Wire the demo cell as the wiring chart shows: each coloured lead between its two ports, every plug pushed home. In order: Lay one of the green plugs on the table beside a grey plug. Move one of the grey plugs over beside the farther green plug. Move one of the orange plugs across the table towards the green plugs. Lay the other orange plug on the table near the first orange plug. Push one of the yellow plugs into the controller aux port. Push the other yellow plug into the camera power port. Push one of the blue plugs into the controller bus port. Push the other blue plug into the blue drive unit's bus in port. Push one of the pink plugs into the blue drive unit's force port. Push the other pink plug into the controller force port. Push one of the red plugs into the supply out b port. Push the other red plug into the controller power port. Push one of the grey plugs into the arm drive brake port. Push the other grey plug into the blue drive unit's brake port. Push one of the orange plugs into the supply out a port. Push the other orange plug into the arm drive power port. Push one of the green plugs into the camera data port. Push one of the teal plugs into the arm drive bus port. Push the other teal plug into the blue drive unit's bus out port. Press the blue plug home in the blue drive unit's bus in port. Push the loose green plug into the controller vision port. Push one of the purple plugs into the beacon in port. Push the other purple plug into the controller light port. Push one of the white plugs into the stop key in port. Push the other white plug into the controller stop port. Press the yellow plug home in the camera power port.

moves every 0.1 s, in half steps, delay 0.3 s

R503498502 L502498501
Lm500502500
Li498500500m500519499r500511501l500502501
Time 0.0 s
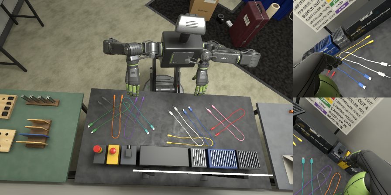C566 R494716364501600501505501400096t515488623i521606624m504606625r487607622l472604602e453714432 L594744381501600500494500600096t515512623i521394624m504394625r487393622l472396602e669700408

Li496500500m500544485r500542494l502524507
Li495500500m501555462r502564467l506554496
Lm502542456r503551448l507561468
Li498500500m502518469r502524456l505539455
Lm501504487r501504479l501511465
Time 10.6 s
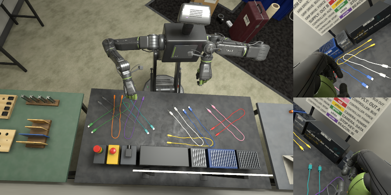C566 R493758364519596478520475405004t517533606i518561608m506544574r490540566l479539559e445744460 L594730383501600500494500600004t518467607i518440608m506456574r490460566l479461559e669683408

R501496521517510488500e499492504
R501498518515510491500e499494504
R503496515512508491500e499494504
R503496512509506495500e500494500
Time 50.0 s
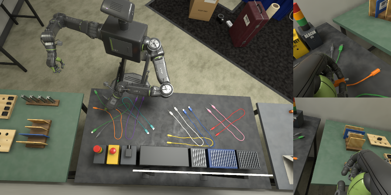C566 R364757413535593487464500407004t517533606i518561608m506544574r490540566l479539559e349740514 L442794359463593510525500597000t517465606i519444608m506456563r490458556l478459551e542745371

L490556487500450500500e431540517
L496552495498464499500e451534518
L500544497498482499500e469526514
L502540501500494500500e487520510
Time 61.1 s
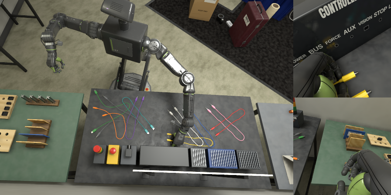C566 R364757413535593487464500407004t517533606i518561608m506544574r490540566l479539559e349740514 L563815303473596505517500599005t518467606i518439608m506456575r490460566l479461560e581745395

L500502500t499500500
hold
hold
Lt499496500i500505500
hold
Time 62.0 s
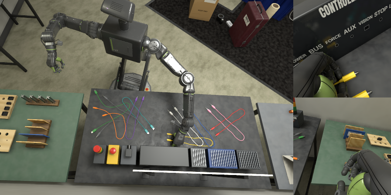C566 R364757413535593487464500407004t517533606i518561608m506544574r490540566l479539559e349740514 L563815303473596505517500599000t517465606i518442608m506456575r490460566l479461560e581746395

Lt501498498i501504497m500500497r500500498l500500498
Lt501494496i501506496r500500497
Lt501493496i501507496m500500497l501500497
L499494502t501491496i502508496m500500497r500500497
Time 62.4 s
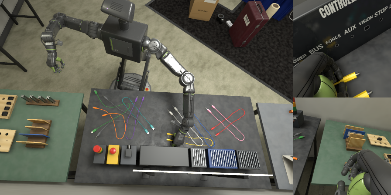C566 R364757413535593487464500407004t517533606i518561608m506544574r490540566l479539559e349740514 L563815303473596505517500599000t517464606i519444608m506457574r490460566l479461560e581746395

L499484502m500500497r500500497l501499498
L499466502t500493497i501507497m500500497l501500498
L500454503499498502500t500497499i499504499m500500497r500500497l500500498e515470507
L500458503499484502500t500498499i499503499m500500497l500500498e520466513
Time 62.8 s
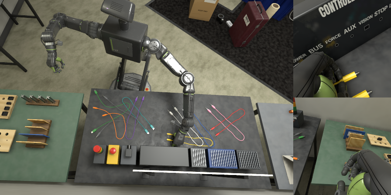C566 R364757413535593487464500407004t517533606i518561608m506544574r490540566l479539559e349740514 L563815303473596505517500599000t518464605i519445607m506456571r490460563l479460557e581746395

L498464503500470503500t501497499m500500497r500499497l500500498
L496468505500460503500i501504498m500500497l500499498
L495466506500454503500t501495498i501505498m500499498
L492466507502450504500t501494498m500499498r499499499l500499499
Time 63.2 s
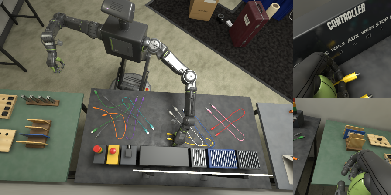C566 R365757413535593487464500407004t517533606i518561608m506544574r490540566l479539559e349740514 L563808303473596503512500599000t517463605i519446607m506456567r490460560l479460554e584740397

L489466507501448506500t501493497i501506497r499499499l500499499
L488466509499446504500t501492496i501508495e507498508
L483466512500440503500t502491496i502509495r500499499
L479468514500434503500l500500499
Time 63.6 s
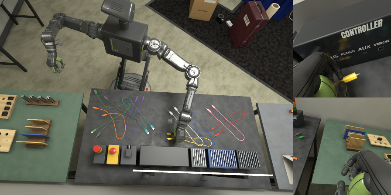C566 R365757413535593487464500407004t517533606i518561608m506544574r490540566l479539559e349740514 L562802304471596495484500599000t517463606i519446608m506456564r490459558l479459552e589734401

L471472518498430503500r500499499
L464480520498430503500t501491495
L460490522498430503500
L458500521499430502500
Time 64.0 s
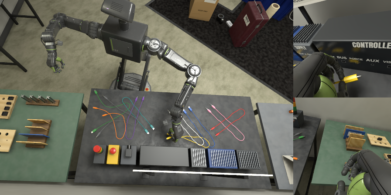C566 R365757413535593487464500407004t517533606i518561608m506544574r490540566l479539559e349740514 L558794306474595481439499580000t517462606i523447608m506455563r490458556l478458551e589734402

L459510516499432502500
L463518509499436502500
L470522502500446500500e435520450
L480522497500458500500t502493497i496506496
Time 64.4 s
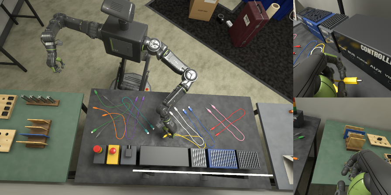C566 R364757413535593487464500407004t517533606i518561608m506544574r490540566l479539559e349740514 L551792309486593467408500539000t516461605i524448608m506455563r490457556l478458551e582737393

L491528485500474500500t502496499i496504498
L494538478t502497499i497504498
L496528482
L499510494t502495498i501506497
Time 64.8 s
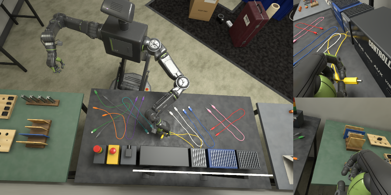C566 R364757413535593487464500407004t517533606i518561608m506544574r490540566l479539559e349740514 L545796309500593462400500500000t516461605i523447608m506455563r490457556l478458551e569742383

Lt502495498i501505497
hold
Ll501500501
L501500496506496499500r500500501
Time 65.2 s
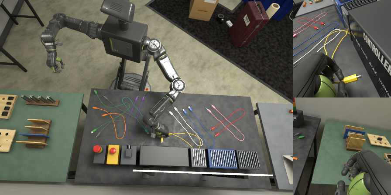C566 R364757413535593487464500407004t517533606i518561608m506544574r490540566l479539559e349740514 L544801306502593463400500495000t516462606i519447608m506455563r490457556l478458551e564745381

L501504488516490499500
L501504486520488500500
L503504487521488499500
L503504487520488498500
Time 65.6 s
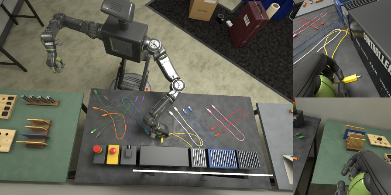C566 R364757413535593487464500407004t517533606i518561608m506544574r490540566l479539559e349740514 L545802306502593464400500494000t516462606i519447609m506455563r490457556l478458551e563745380

L503502487518490499500
L503500487513494500500
L500500487
L499498484
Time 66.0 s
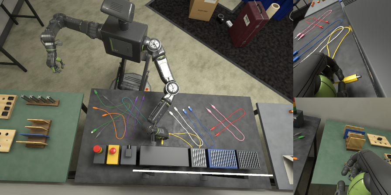C566 R364757413535593487464500407004t517533606i518561608m506544574r490540566l479539559e349740514 L545803303506598480401503485000t516462606i519447608m506455563r490457557l478458552e552745375

L501498483
L501498488
Li501506496
Lt503493497i501507496r500500499
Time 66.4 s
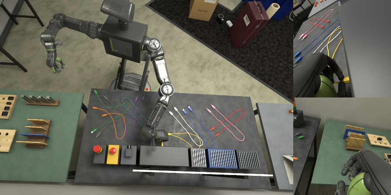C566 R364757413535593487464500407004t517533606i518561608m506544574r490540566l479539559e349740514 L545804299506599486402504483000t516462606i519447608m506455563r490457557l478458552e544744372

Li501508495l500500499
L502498497497500500500t503492496i501509495
L501498496493500499500
L498496493489500501500i502508495
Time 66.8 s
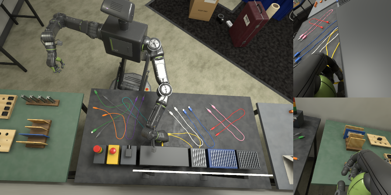C566 R364757413535593487464500407004t517533606i518561608m506544574r490540566l479539559e349740514 L545804298506599486402504482000t515462606i519447608m506455563r490457557l478458552e542744371

L499496489483500502500
L499498484476500502500
L498498486472500501500t503493496
L497498490474500500500i500508495e531498512
